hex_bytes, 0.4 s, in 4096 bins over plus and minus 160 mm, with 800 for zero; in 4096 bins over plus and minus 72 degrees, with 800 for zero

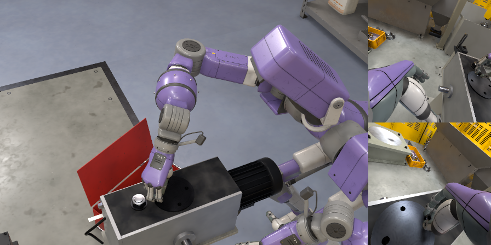R -21 1048 760, 0 100 1, -44 1 -90, 7, tips 15 36 124, 24 58 125, 6 58 125, -10 43 56. L 222 1014 628, -38 66 64, 68 -27 68, 96, tips 15 12 123, 21 -106 124, 4 -106 125, -13 -107 122. Camera 1690, 3 71 70, 100 -4 0

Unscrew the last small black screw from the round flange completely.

7EF80E8058017F3375FFF7FC7E780E800800800800800800800800800800800800800800800000800800800800800800800800800800800800
